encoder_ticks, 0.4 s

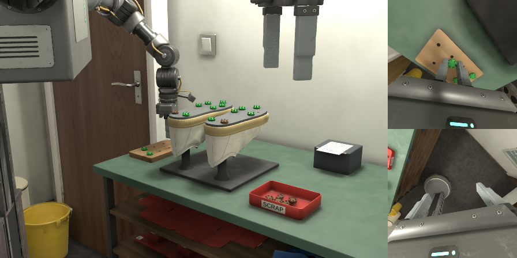R joints -26 141 16 119 -50 29 150, 437 -408 440, 0 0 -100, 0 -100 0, 110. L joints 75 74 -121 92 -45 -6 90, 353 575 74, 0 0 -100, -29 -96 0, 21. Torso joints 910. Camera 245 -949 508, 13 96 -26, 99 -13 -2
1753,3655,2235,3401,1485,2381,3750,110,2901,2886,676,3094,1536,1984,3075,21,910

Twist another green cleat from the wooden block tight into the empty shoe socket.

1752,3655,2235,3399,1485,2381,3750,110,3054,2925,752,3208,1305,1988,3150,0,910
